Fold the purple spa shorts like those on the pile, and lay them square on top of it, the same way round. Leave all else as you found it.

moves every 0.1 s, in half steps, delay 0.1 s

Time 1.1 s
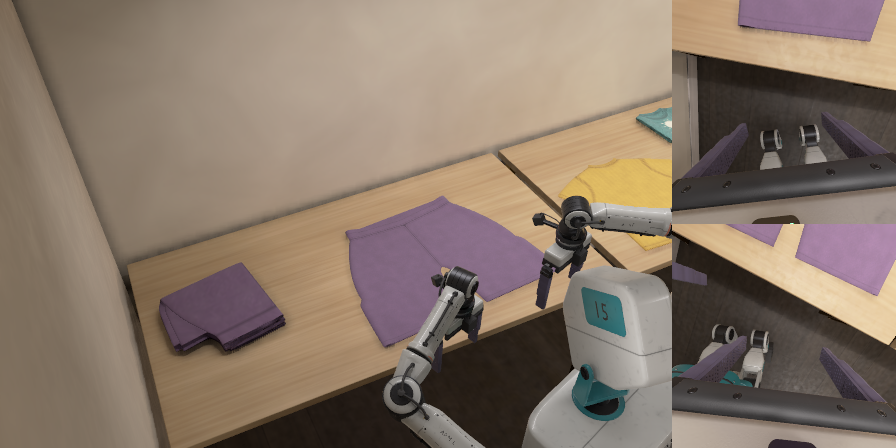C541 R622818535500600500576500565128e695760520 L554846510500600500576499565128e517804450

hold
L488494503502500502500e495486491
L467484504506498505500e488472483
L449476506507498507500e483460472
L441474507509498509500e484450466
L437472509509498509500e486448464
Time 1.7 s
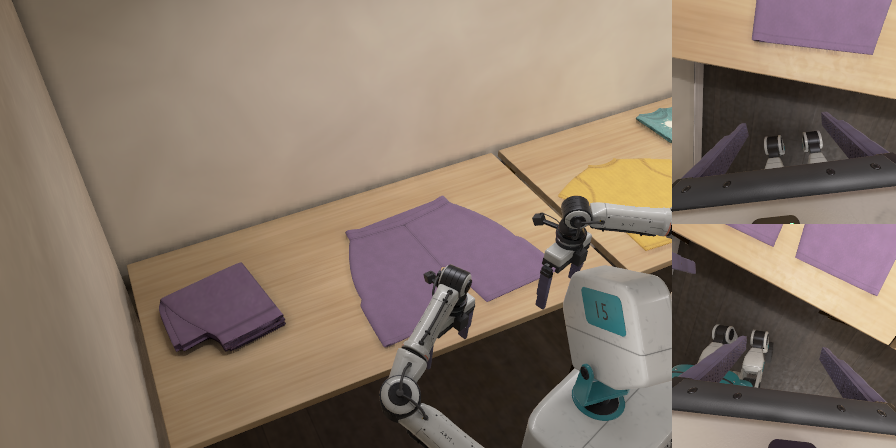C541 R622819535500600500576500565128e695760520 L544842511495600506575500566128e514796444

L432468510509498509500e487462468
L426466512511496511500e489476475
L422466513513496512500e487486474
L418462513513496512500e489486477
L416460513513496513500e491484477
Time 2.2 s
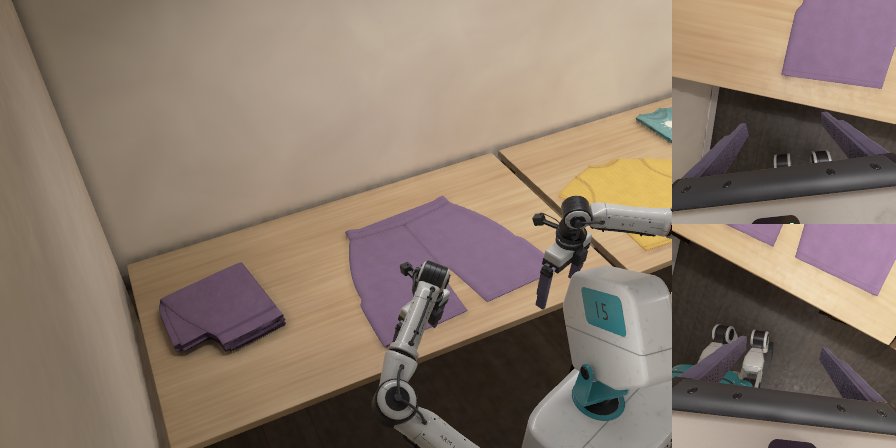C541 R622819535500600500576500565128e695760520 L526833514487598515573500568128e511790438

L414460512513496513500
L410458514513496513500
L408456514512496515500
L410458512514496516500
L412458512515498514500
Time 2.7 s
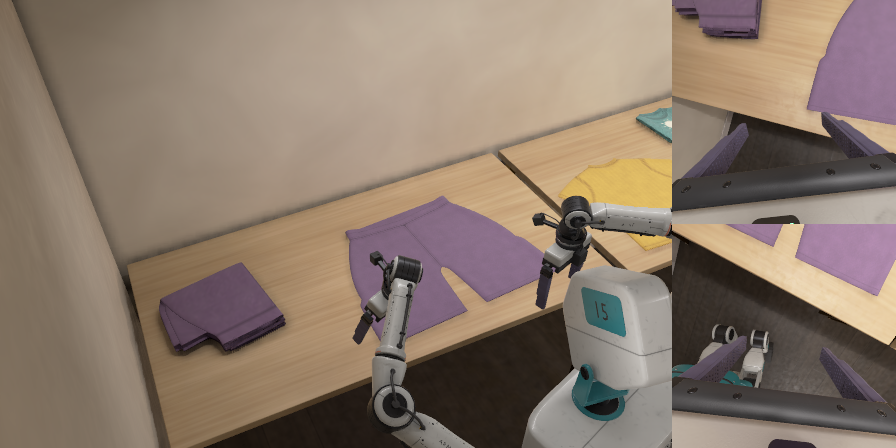C541 R622818535500600500576500565128e695760520 L501822518474593525570501571128e509786433

L414456514513498513500
L414458514513496513500
L416462513513496513500
L420464511513496513500
L426464512513496512500
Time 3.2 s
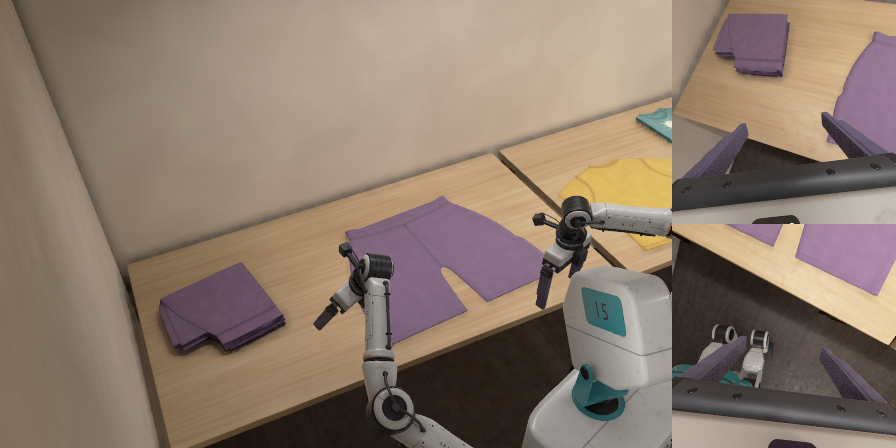C541 R622818535500600500576500565128e695760520 L475809521461585536568500573128e508784430

L432466512511498511500
L436468513511498511500
L442470512509496511500
L447474508509496509500
L463482506507498507500
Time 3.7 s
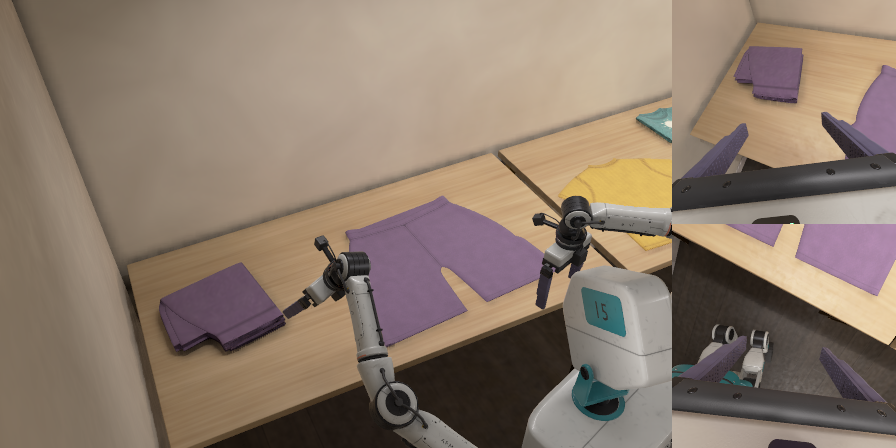C541 R622818535500600500576500565128e695760520 L459801524454578541566500575128e510783432

L484492502
L498498502500500502500
L500500500
hold
L497510494500496500500
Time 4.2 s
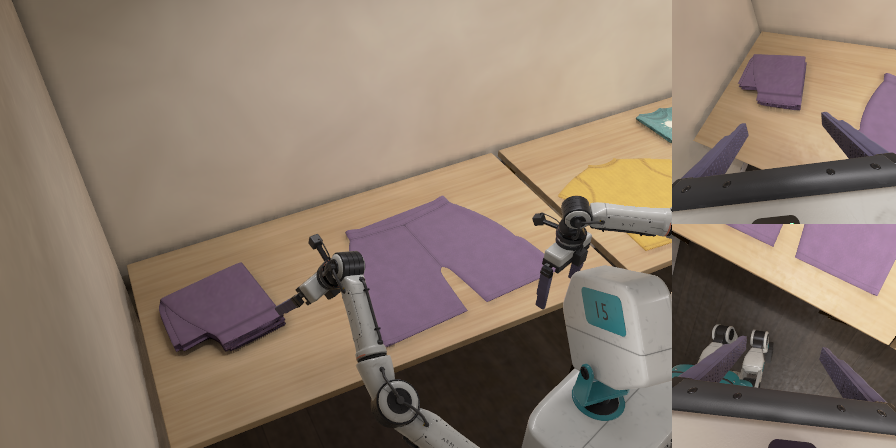C541 R622818535500600500576500565128e695760520 L456800525452577543566500575128e511783433

L496522485500492500500
L491534477500486498500
L485538470500484498500
L485544468498482498500
L484550464498480498500e483514474
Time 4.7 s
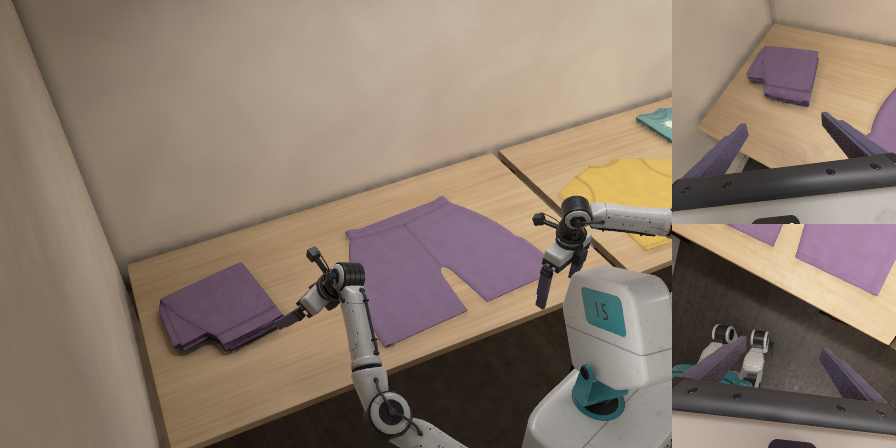C541 R622818535500600500576500565128e695760520 L453809518447577536556499583128e506787428

L484550464500480498500
L484550462500478498500
L486552464498478498500
L486550466498480498500
L488548466498480498500
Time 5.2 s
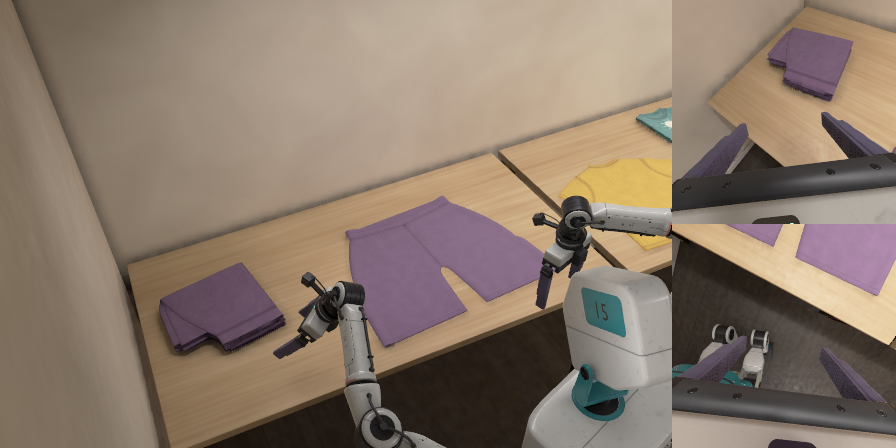C541 R622818535500600500576501565128e695760520 L449821509443578526539499592128e502791422

L489544469498482498500
L489540471500484498500
L491536475500484500500
L494524483498490500500
L497510494
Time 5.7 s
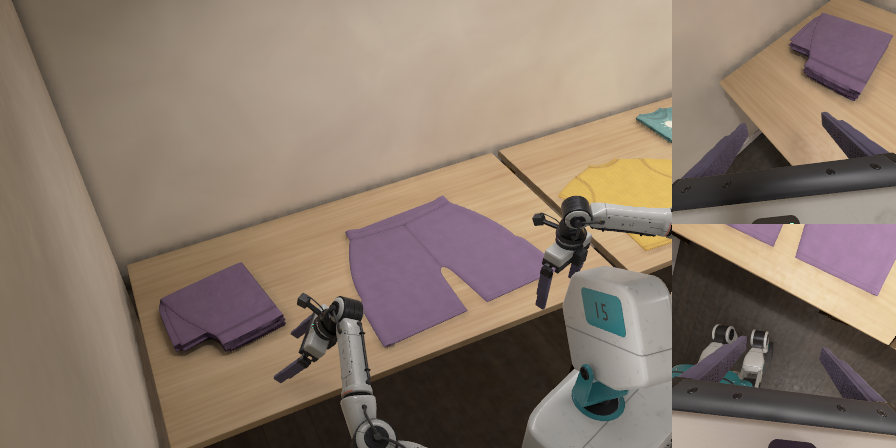C541 R622818535500600500576500565128e695760520 L446833501440578516524499597128e499796419

hold
hold
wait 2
R500500500500502502500
R498500500497506506500
R496500502495508509500
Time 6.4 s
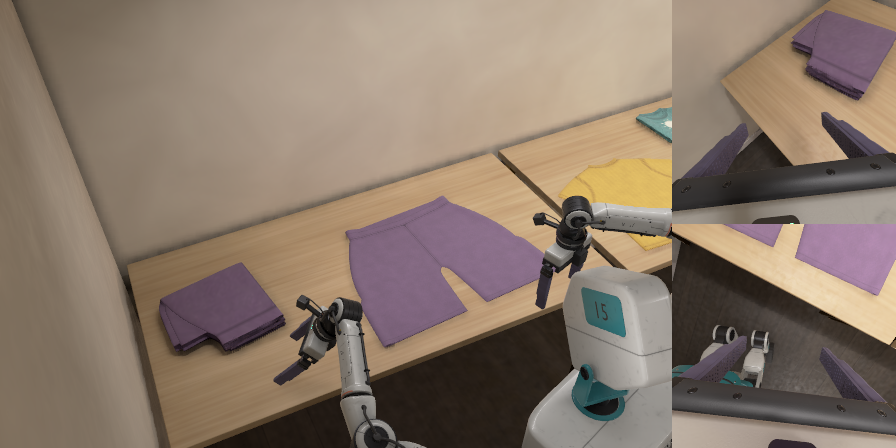C541 R622818535498600500576502564128e695760520 L446833501440579515524500597128e499797419

R494500501492512513500e518508498
R492500501490514517500
R488500501488518519500e527518497
R486498502485522522500e531522495
R484494502483524526500e537526496
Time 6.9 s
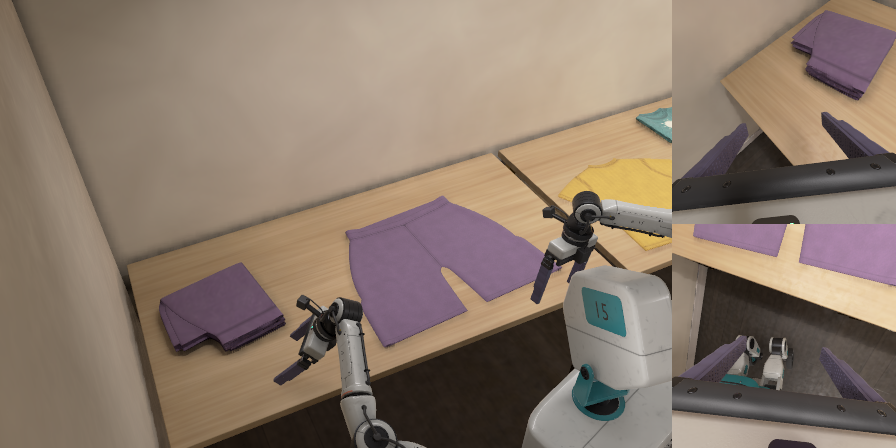C541 R619819536483598492583519552128e701764520 L446833501440579515524500597128e499797419

R480492502481526530500e538532498
R475488505476528534500e540540499
R471482507472530535500e540546501
R467478508469530539500e538552502
R465472510465532540500e538558504
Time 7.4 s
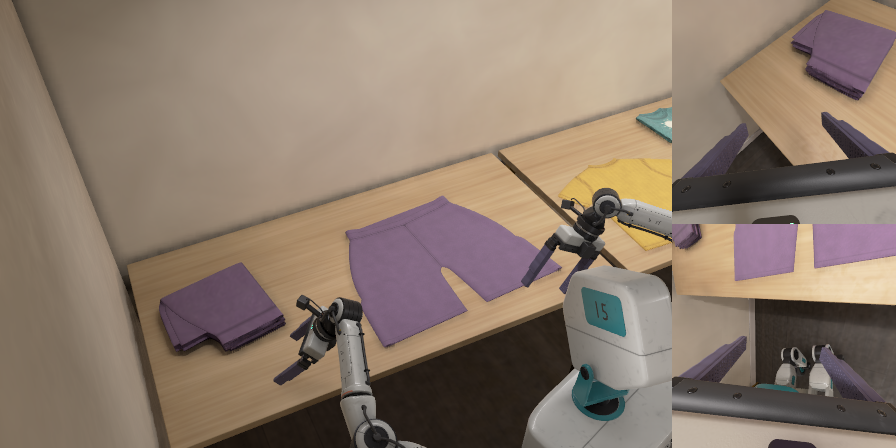C541 R611814537446581478580558517128e713777520 L446833501440579515524500597128e499797419

R462466514459532542500e534562506
R460462518455532543500e529570509
R459456522451530543500e522578515
R459450524445528544500e514582518
R457448527439526543500
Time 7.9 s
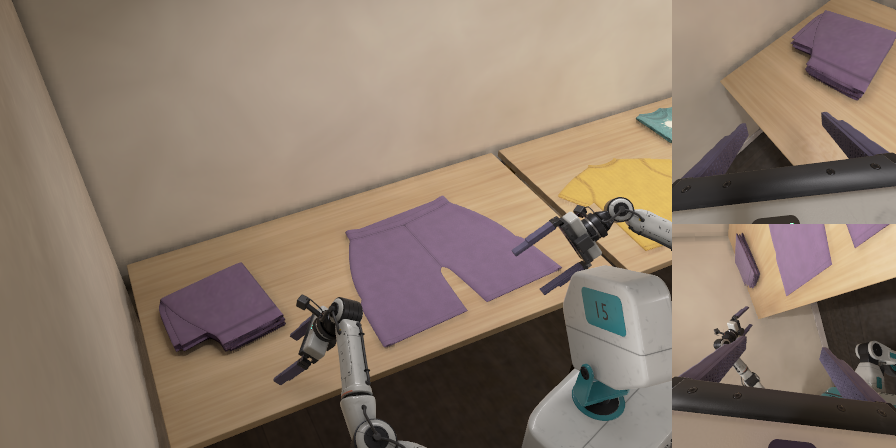C541 R601804541415545472552580470128e720792522 L446833501440579515524500597128e499797419

R452448529433522541500
R450450533429518538500
R446452532425512536500e470586537
R436458529422506531500e457584541
R425460524414500527500e439574545
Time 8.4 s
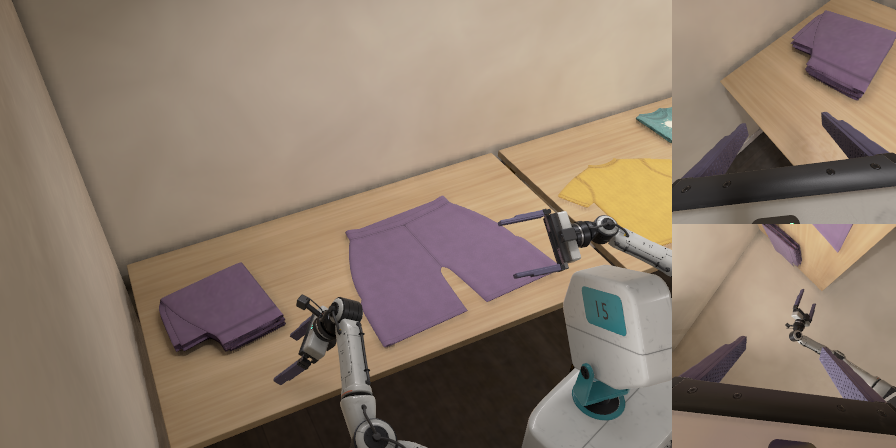C541 R588790550403492476517551416128e717815529 L446833501440579515524500597128e499796419

R417458519397492521500e431564544
R420456515382480515500e421554541
R426458512376470510500e422542535
R432466512375464504500e428532528
R435474509377460500500
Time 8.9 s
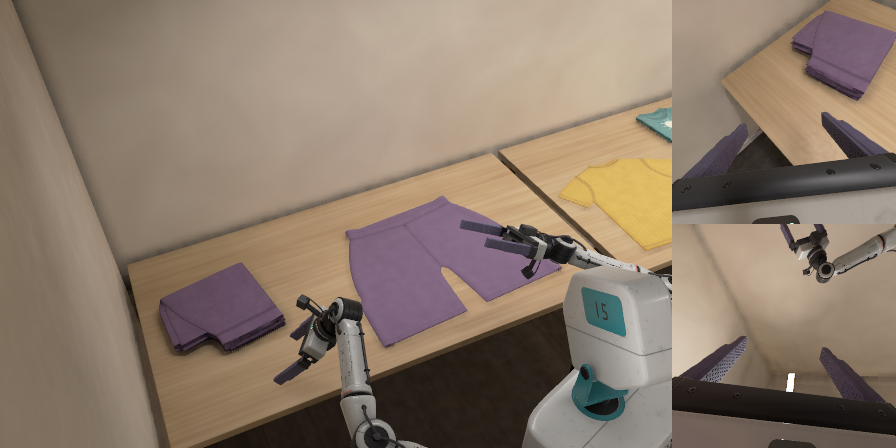C541 R564778554410457490535445424128e693832543 L446833501440579515524500597128e499797419

R434482499380456496500
R427492488382452495500
R420502475382448491500
R414512458385446485500
R414518440388446479500
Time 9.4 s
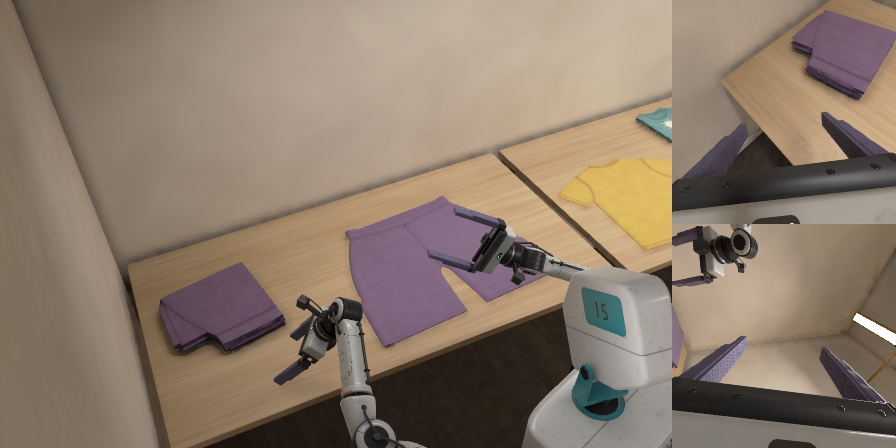C541 R545776550410457497541412524128e677836547 L446833501440579515524500597128e499797419

R414526422390446473500e423496505
R411534411391448464500e423480505
R411548417395456450500e419472503
R423562453416474440500e429462502
R449566508449496438500e453450505
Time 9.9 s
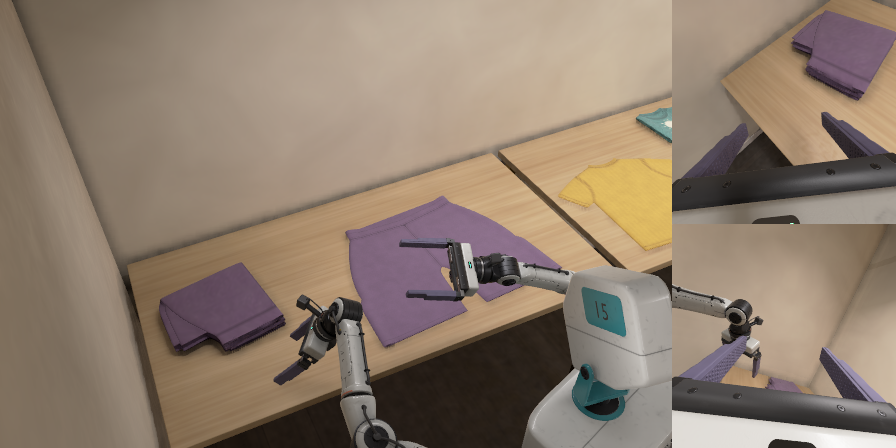C541 R518789528402489486488485598128e650832548 L446833500440579515524500597128e499797419

R480558552475508441500e477444507
R504550569490510447500e487448507 Le500494498
R523542565496506449500e490452503
R538532553497502453500
R548522536495498455500
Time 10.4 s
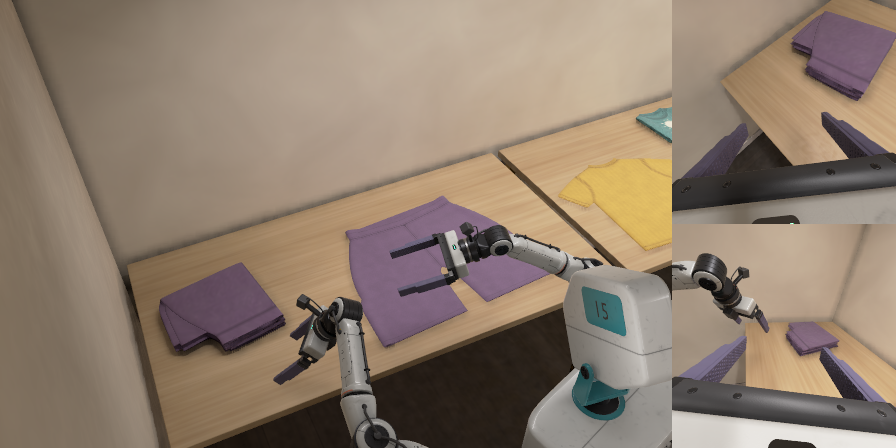C541 R519801542406532490491503600128e646821550 L446833501440579515524500597128e499796419

R558516523495492457500
R565506509494488461500
R568498500492486465500
R570492490491484469500
R568490484493480469500
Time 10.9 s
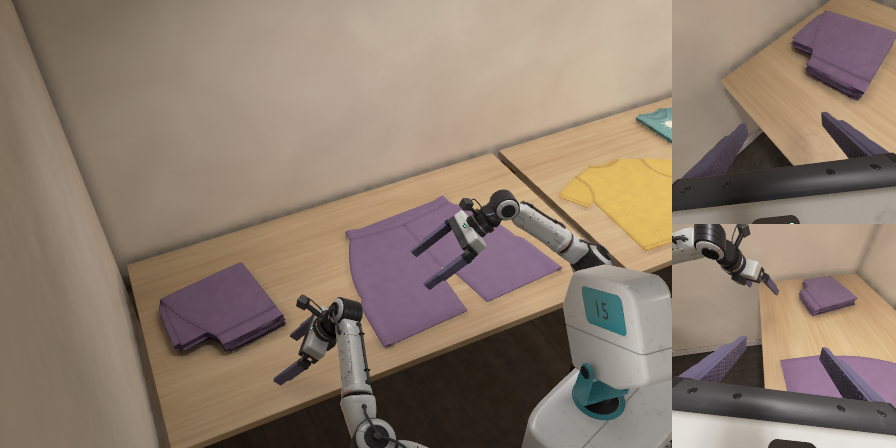C541 R536803545425562479484514598128e646808550 L446833501440579515524500597128e499796419

R565496479495480469500
R553514476498484466500
R531544479503490458500
R502568486509500455500
R483580492517508460500
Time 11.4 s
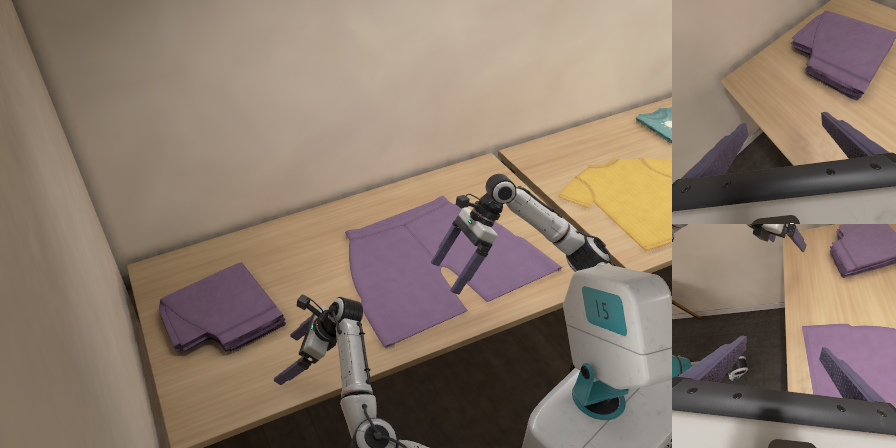C541 R549811540456585470479523595128e637798546 L446833501440579515524500597128e499796419

R478578498520510466500
R480568502519510472500
R482558502519510478500
R485548504518510482500
R489538505516508486500
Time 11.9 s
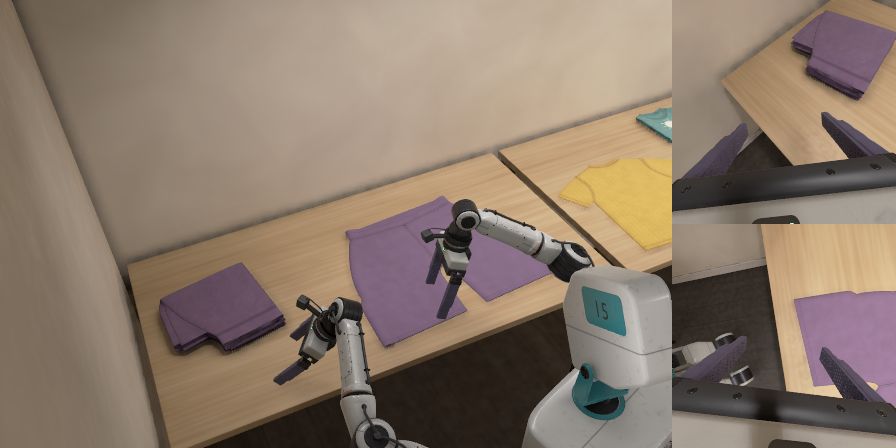C541 R544828540478597489492509599128e625797540 L446833501440579515524500597128e499796419

R494530503513506487500
R496522504511504491500
R496516502509502495500
R498510502504502496500
hold
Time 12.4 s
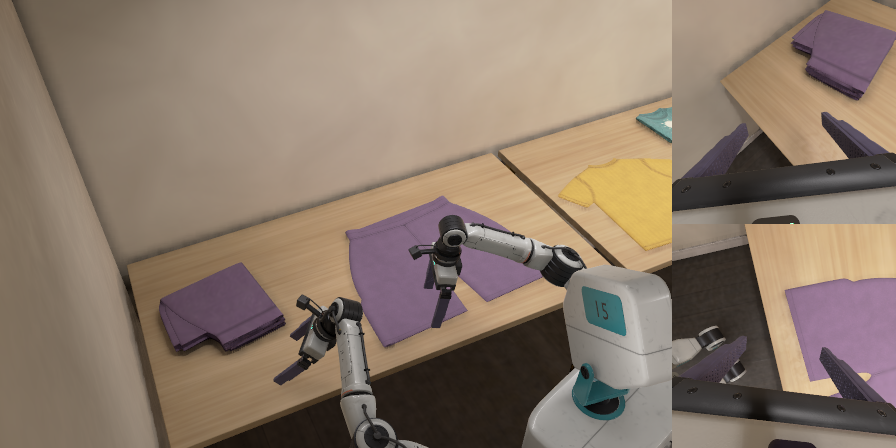C541 R542834540485599499496501600128e621797538 L446833501440579515524500597128e499796419

hold
hold
B504500501
B512500502
B523500503
B535500505
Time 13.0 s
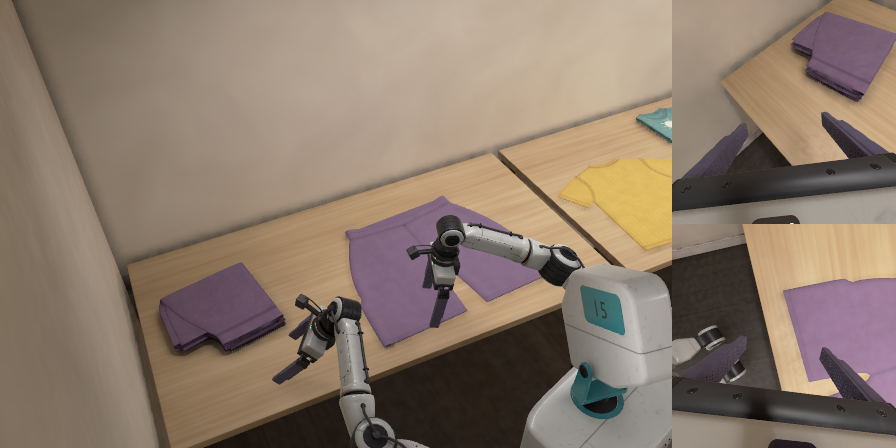C541 R541834542486599499496501600128e619797539 L445833501440579515524499597128e498796420

B544500506
B552500507
B558501508
B562501510
B564501510
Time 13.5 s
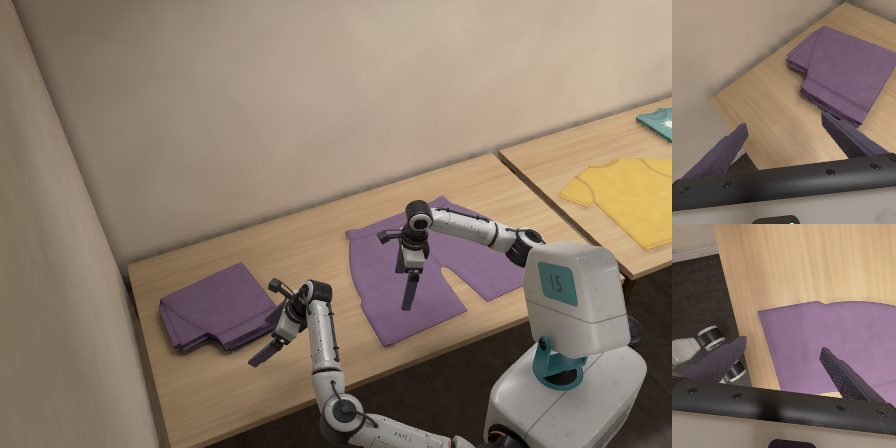C541 R518834561486599498494501600128e594797563 L423833518440579513521500598128e477796440

B565500510
B564500509
B561501509
B555501508
B548500507
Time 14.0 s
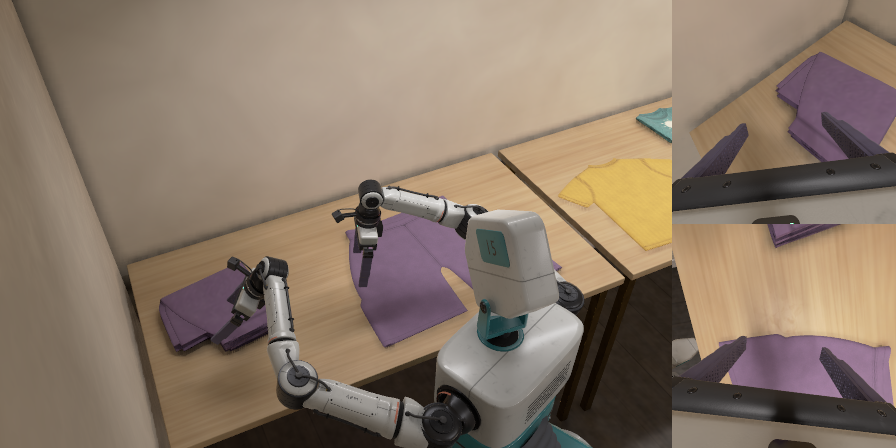C541 R490834583486599498490501599128e566797587 L397833537439579511517500598128e453796460

B539500506
B530500504
B520500503
B509500501
B501500497
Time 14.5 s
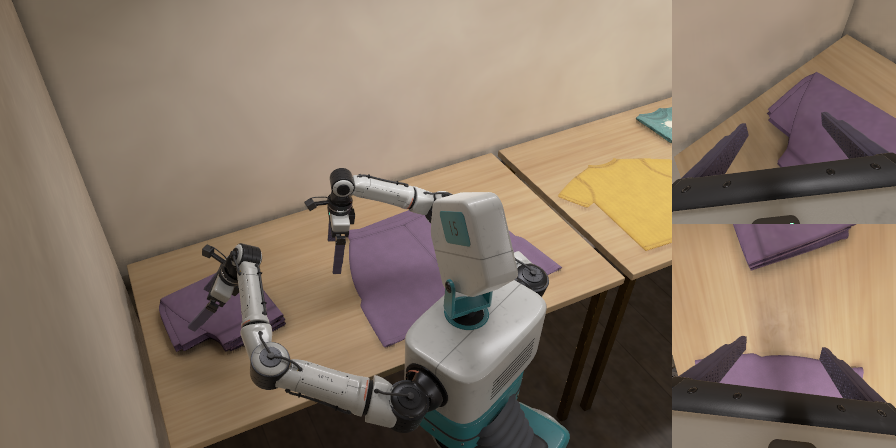C541 R476834594486599497488501599128e555797597 L383833546439579510516500599128e444796469

B499500490
B500500482
B501500474
R502500502 L502500502 B500500466
B500500459
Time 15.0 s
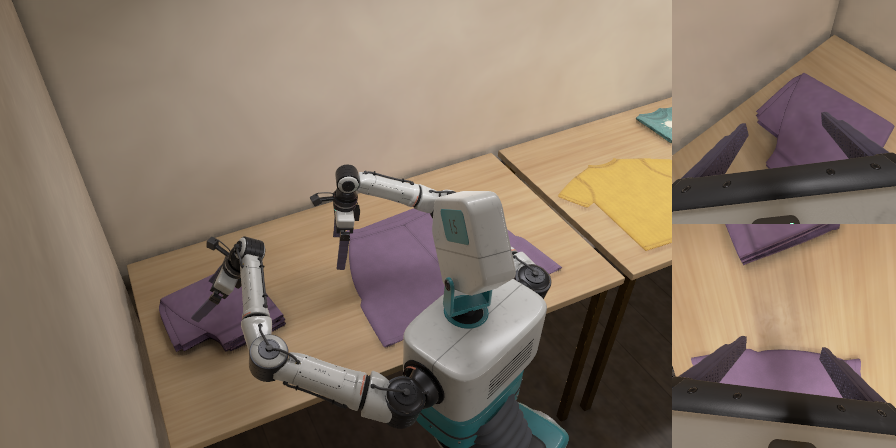C541 R483834600486599499495501600128e563797598 L388833558440579514522500598128e442796479

L502500502 B500500452
B501500446
B501500440
R502500500 B500500435
L502498502 B500500430
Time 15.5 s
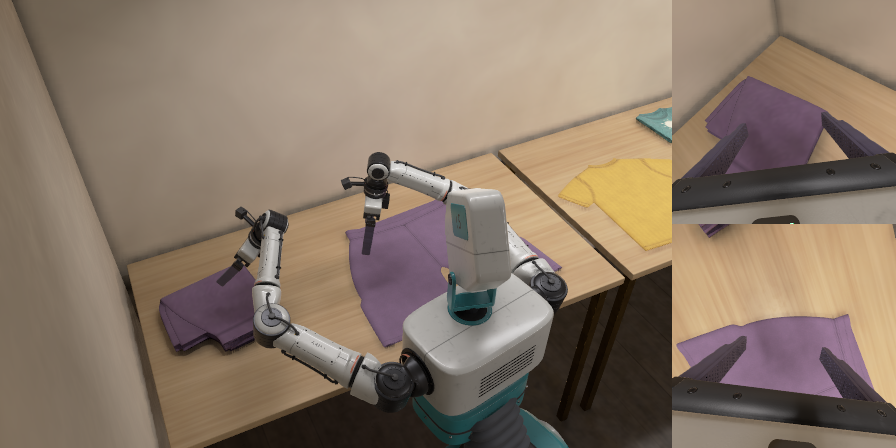C541 R505834613486599501513501599128e582797598 L404833589443579524539500592128e443796500

B500500426
B500500423
B500500421
R502500500 B500500420
R502500500500502498500 B500500419
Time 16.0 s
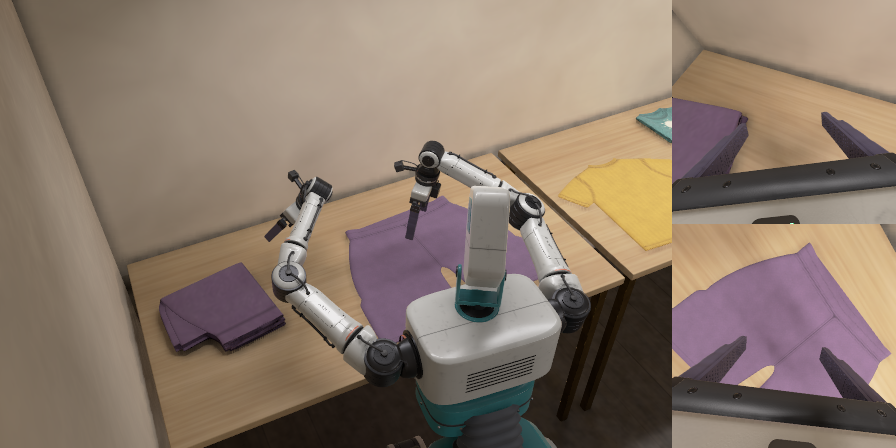C541 R544834626487599505540501591128e613797589 L440833632453579539564500577128e453796535

R500500500 B500500419
B500500420
B500500422
B500500424
B500500428
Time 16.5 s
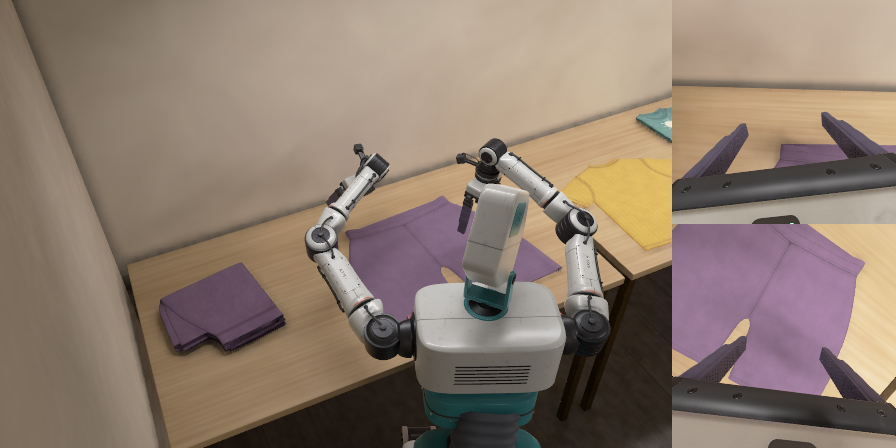C541 R588834627489599509567501574128e643797570 L491833664467579552584500554128e473796568

B500500432
B500500437
B500500442
L498500500 B500500449
R498500500 B500500455
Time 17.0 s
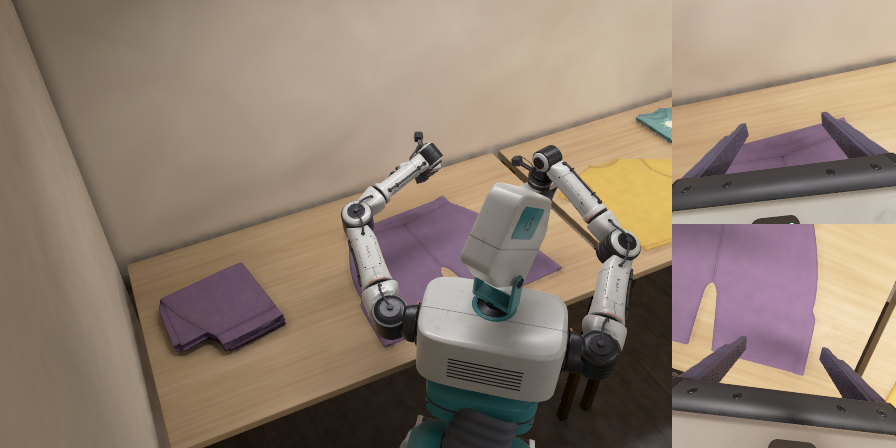C541 R626834616492599511585501553128e664797545 L543833678482579559596500529128e501796592

B500500462
R498500500500498500500 L498500500 B500500470
B500500478
R500500502 B500500485
R498500502 L496500500
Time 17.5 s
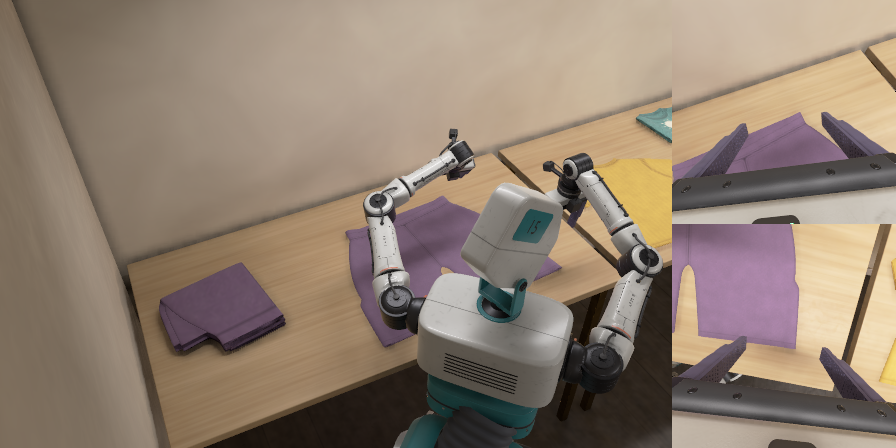C541 R640834608493599512590501544128e669797535 L564833680489579561598500518128e512796598

hold
hold
L502500500
hold
hold
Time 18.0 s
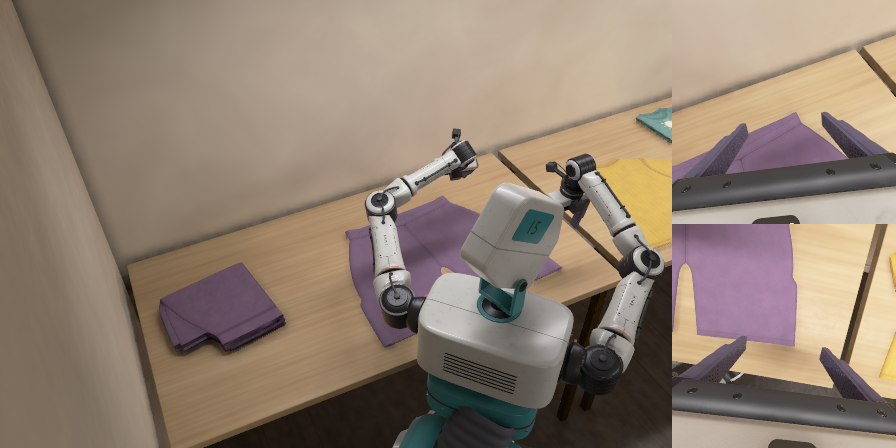C541 R641834608494599512590501543128e669797535 L566833680490579561599500517128e512796599

hold
R500514500500500500491 L500512504500500500491
R500530502502498500479 L501526508500500500479
R500540504 L501536510500498500500
R500540504502498502464 L501540512500498500464
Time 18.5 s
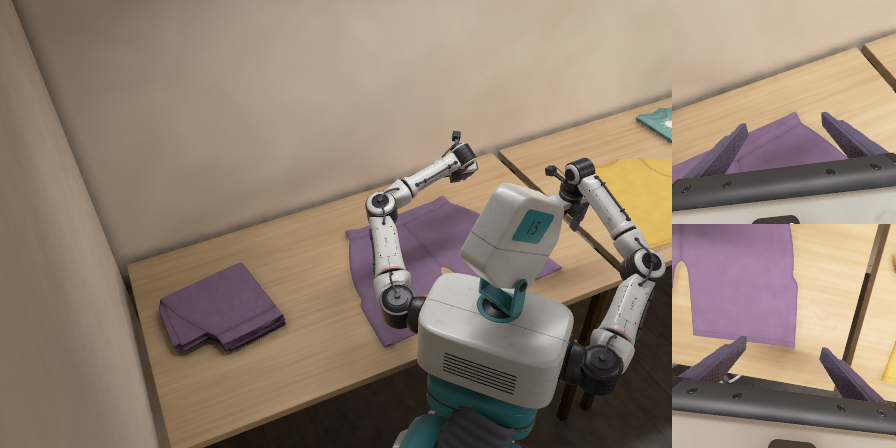C541 R641838608494599513590500543128e670799534 L566837681490579561599500517128e512797599

R502544504504496502500 L498544514500498500500
R500548504504496502469 L498544516500498500480
R500552504 L502546516
R502552504502498502485 L502548518500498500485
R500552504504496502500 L502548518
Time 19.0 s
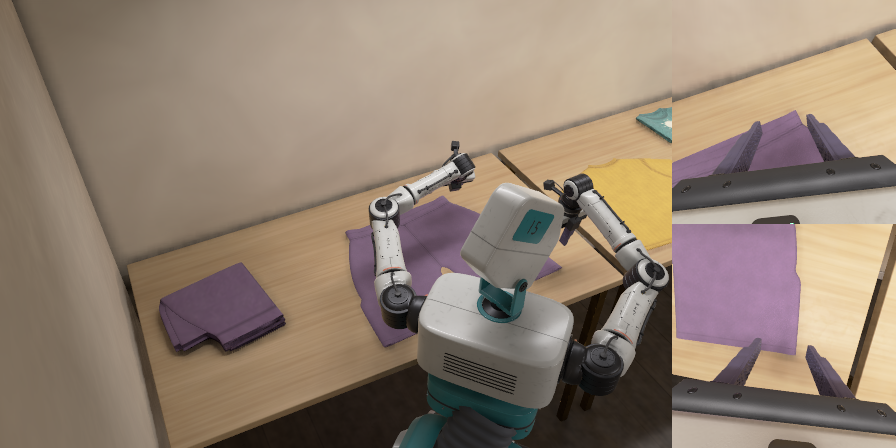C541 R641852609491599515589501546067e674807533 L566849685489579560598500519068e514803600

R500548502504496500488 L502546518500498500488
R500544500502498500500 L500542516e512512501
R498542502502498502491 L500540514500500498491
R500538502502498502500 L501534512
R502530502502498500500e507508495 L499528510500498500500
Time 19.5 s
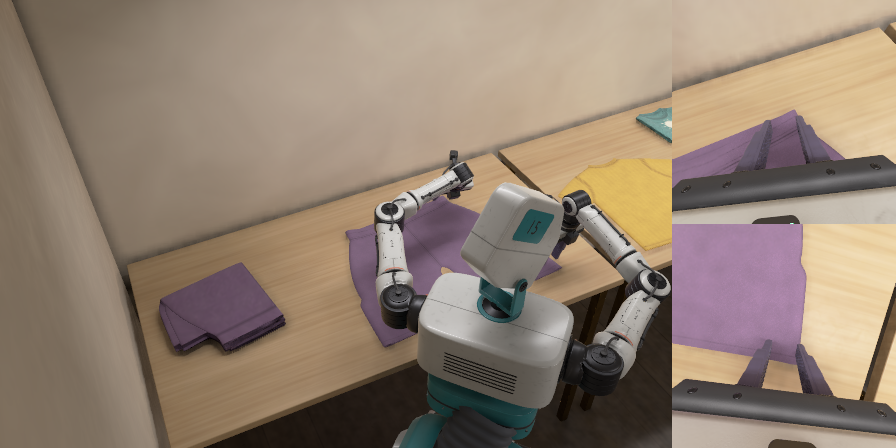C541 R641865610490598517588501548042e677816531 L567862690488579560598499520042e518809601

R502516502 L499516506
L500504502
hold
hold
R500502500 L500502500
R500508500 L500514502
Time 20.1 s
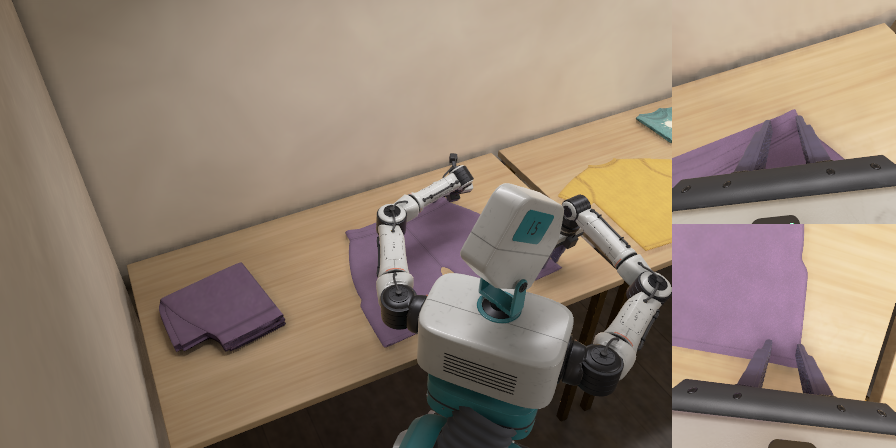C541 R641867610490598518587500549042e678816530 L567864691488579560598499521042e519810601

R500514498 L500526502
R500514498 L500524500
R500510498 L500512500
R500508498 L500508502
hold
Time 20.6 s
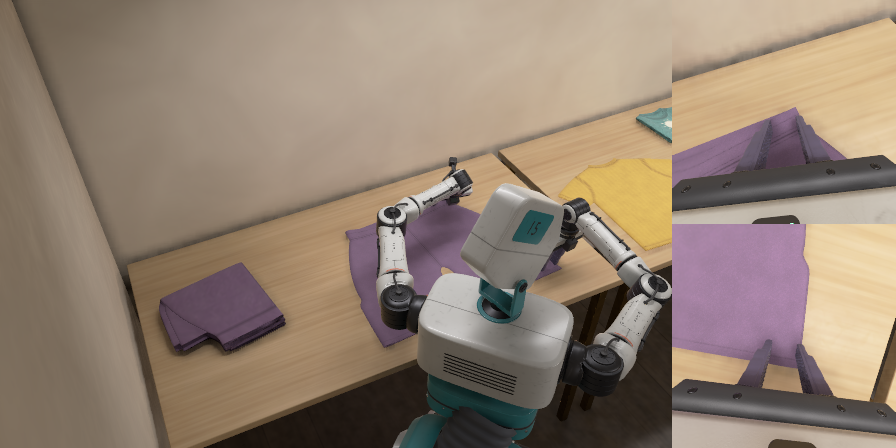C541 R641869610489598518587500549042e678818530 L566868691488579560598499521042e520812601

hold
R502510498 L500510500
hold
hold
R502508500
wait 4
R500508498498500500494 L498510502500500500494
R498508498498500502500
R496510496498498502490 L496510500498500500490
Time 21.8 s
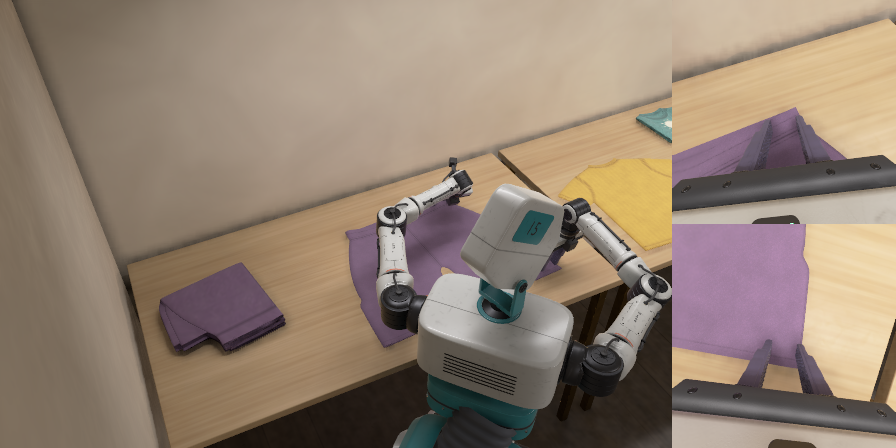C541 R641869610489598518587501549042e678818530 L566868691488578561598499521042e519812601

R496508496498498502500 L494510499
R494508495498500502490 L494510499498500500495
R496510498498500500495 L492510499
R496510498498500500490 L492510501498500500494
R494508495 L492510499
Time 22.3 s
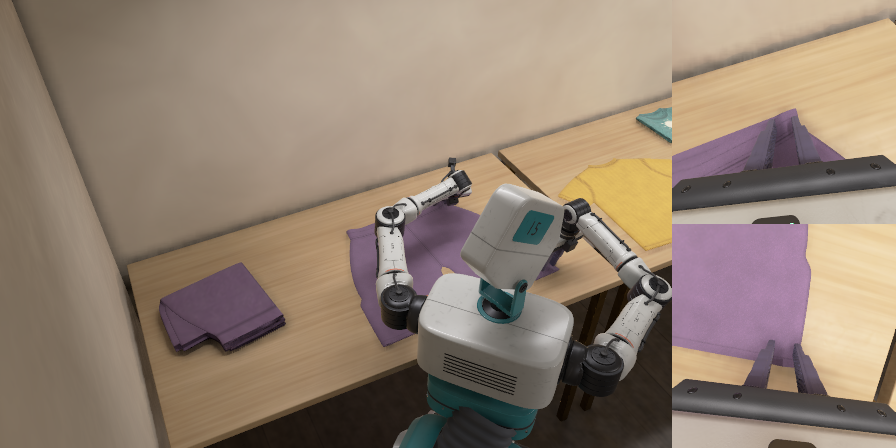C541 R640869609488598518587502549032e678818530 L566868691488579561598499521022e518812601

R494508495498500500490 L492510499498500502496
R496510498498500500495 L490510501
R494510497498500502490 L492510501500498502495
L490510501
R496508496498500500497 L490510501498500500496
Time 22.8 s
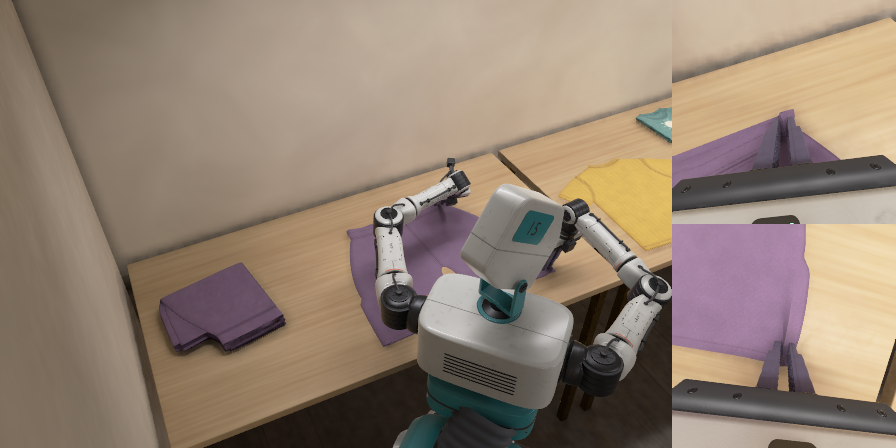C541 R639869609488598518587502549013e678818530 L565868691488578561598499520014e517812601

R494508495 L490510501
R494510495498500500497 L490512501498498502496
L488510501
R496510498498500500495
R494508495 L488512501
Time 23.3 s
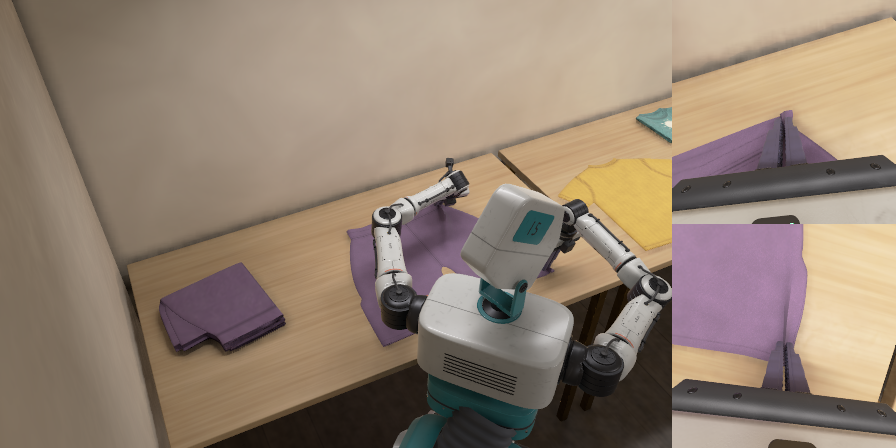C541 R638869608488598518587502549002e678818530 L564868691488579561598499520006e516812601

hold
R498510498 L490510501498500502490
hold
hold
L494510501
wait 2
R494496497 L492504499500498500500
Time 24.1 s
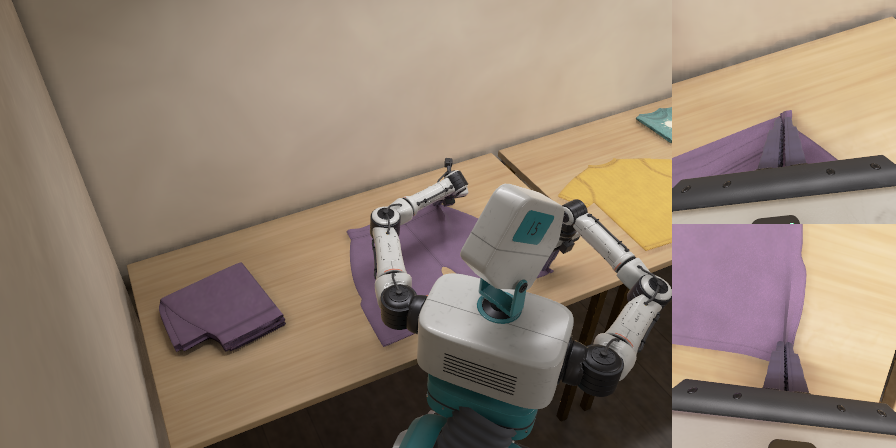C541 R638869608488598518587502549002e678818530 L563868691489579561598499520005e515812601

R490484497 L488496499500498498500
R488472497 L486490498500498498500
R487466494498500498500 L486484496502498498500
R485464490 L489480495502498496500
R483462490498500498500 L489478495502500496500
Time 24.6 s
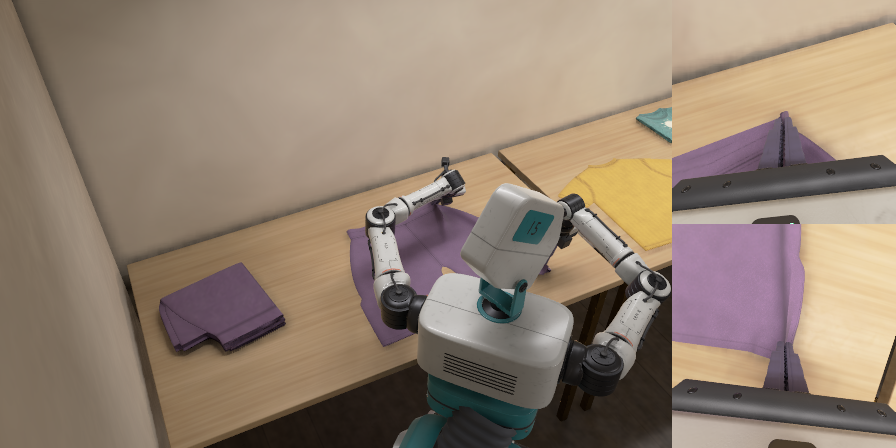C541 R634862606489598517587502549002e677815531 L560865689490578561598496521004e510811601

R481458490 L489478495502500496500
R477456491 L485478494502498496500
R473454491498500498500 L483478492503498494500
R471454487 L483476492503498494500
R468452484 L483474490503500492500
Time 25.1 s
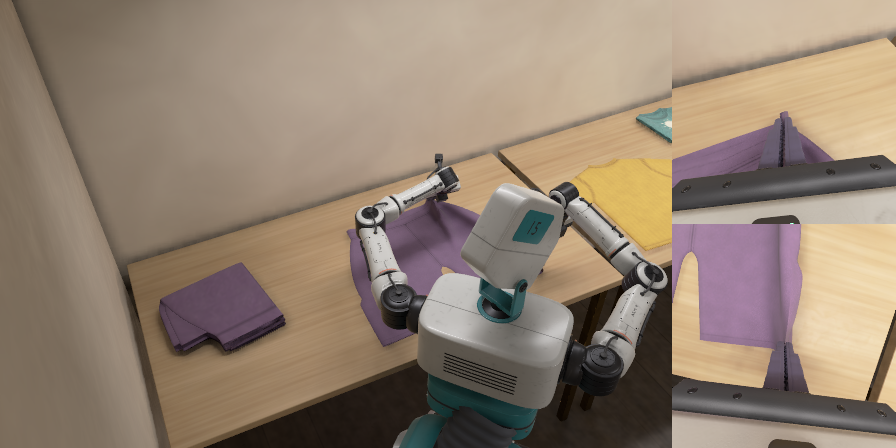C541 R628851604490598516587501549002e674810533 L557859688492577563597492522004e504810600

R466452482e485468508 L483472488505500493500
R458450479498502500500e483464506 L477472489505498493500
R454452477e481464506 L475472489503498492500
R454452477e479454504 L475474487503498492500
R455452475498500498500e478450502 L476474485503498490500
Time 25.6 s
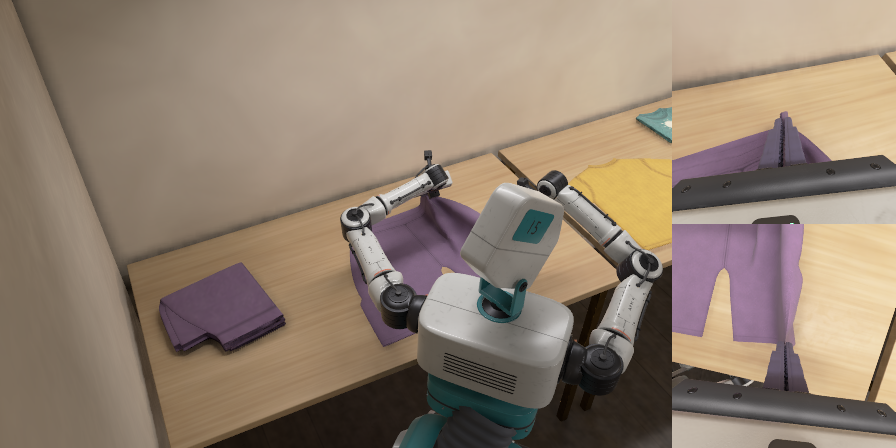C541 R617838598491598515588501548002e669801535 L551851685497575566596484522004e494808597

R455454475e476452501 L474476485503498490500
R453456475498502500500e474450499 L472478485505498493500
R452456476e470458503 L472478485505498493500
R450458476498500500500e465464504 L472478485503498490500
R451462474496500500500e466454496 L473482487503498490500
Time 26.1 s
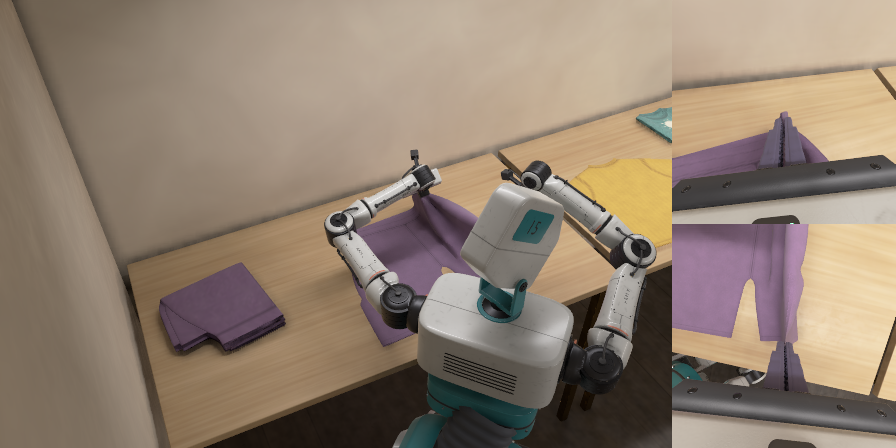C541 R604825592492599514588501547002e662787536 L543845680502572569594475523004e483807592

R451464474e466454494 L473484487503498492500
R453470475498502500500 L472486485503498492500
R454478477 L472488485503498492500
R456482479498500500500 L473492487503498492500
R460486479498500498500 L475494487503498492500
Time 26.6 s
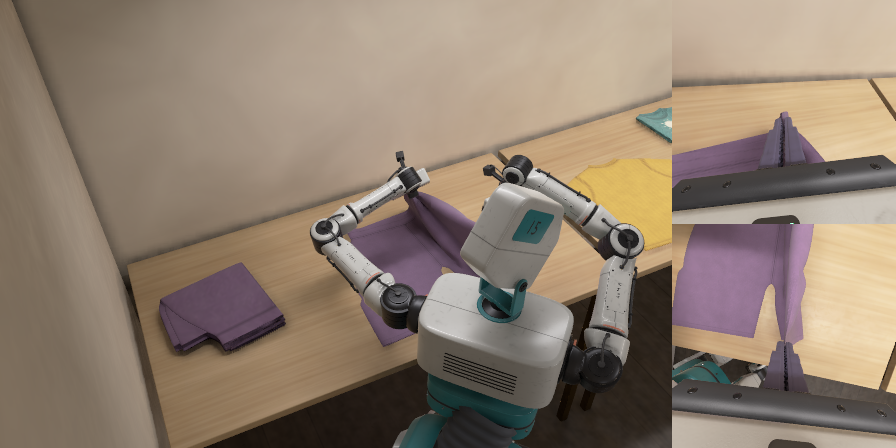C541 R590816584493599511589501546002e651777536 L535841676507570571591467524004e472808585

R462488480498500498500 L475496487503498492500
R462490480498500500500e472476495 L475498487503498492500
R464492480496500500500e473470489 L477498487503498492500
R468492482e475476493 L479498490503496492500
R470494484498500500500 L481498492503496494500
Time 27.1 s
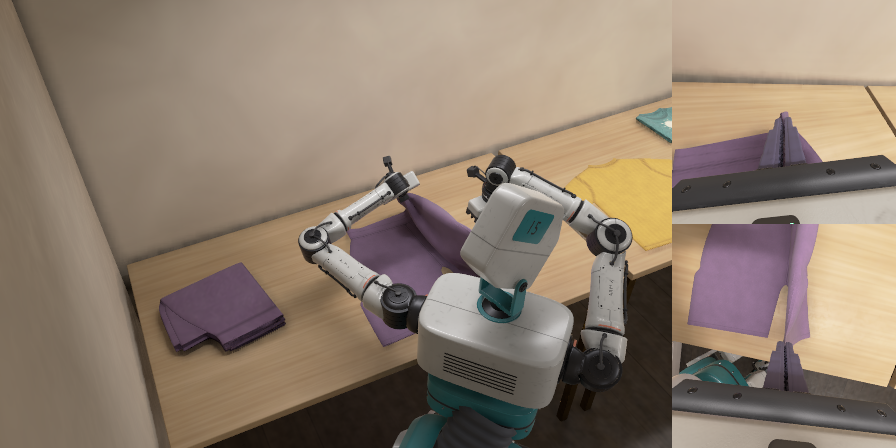C541 R580814579494599509589501546002e643771535 L529840672510567574588459525004e464810578

R473498487 L485498492503498494500
R485500492
R496498498
hold
R500500500 L500500500
